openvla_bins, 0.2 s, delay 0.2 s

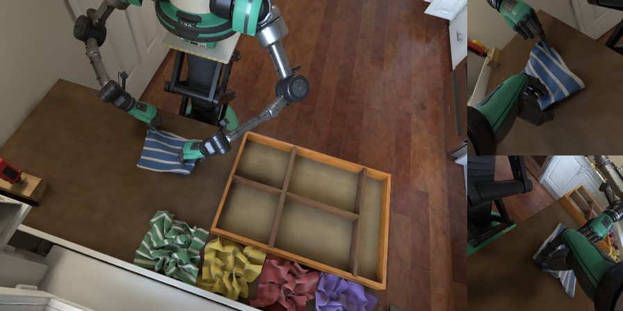R -333 -134 1152, -7 46 88, 100 7 4, 0, tips 13 47 123, 22 45 124, 6 58 125, -10 43 56, -22 42 51. L -153 8 1120, -8 47 88, 95 30 -8, 40, tips 15 -19 124, 21 -74 126, 4 -75 125, -13 -75 121, -28 -77 109. Base. Camera 1764, 7 -47 -88

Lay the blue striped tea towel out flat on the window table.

128 128 128 128 128 128 0 128 128 128 128 128 128 128 128 128 128 128 128 128 128 128 134 122 115 131 118 129 107 128 128 128 128 128 128 128 128 128 128 128 128 128 128 128 128 128 128
